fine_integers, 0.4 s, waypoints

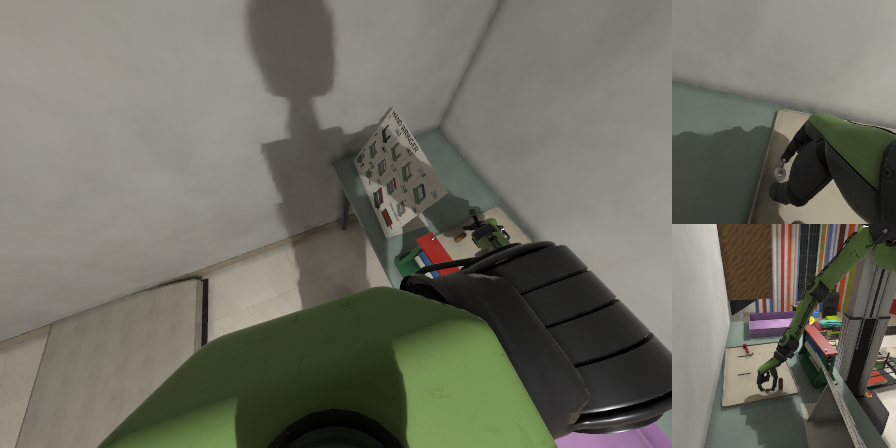R 318 -647 41, 41 -1 -91, -2 -100 0, 19, tips 15 22 124, 15 70 126, 6 44 65, -10 41 57. Base. Camera 109 -19 847, 42 -13 -90, -29 -96 0
31765,-64736,4071,30711,-261,6499,1927,1509,2245,12442,1464,6987,12554,619,4357,6471,-990,4128,5683,0,0,0

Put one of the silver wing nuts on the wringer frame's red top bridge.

31793,-64667,8529,30706,-264,6498,458,1681,4048,12034,1711,5235,12123,619,4457,6271,-987,4144,5638,-7,0,5
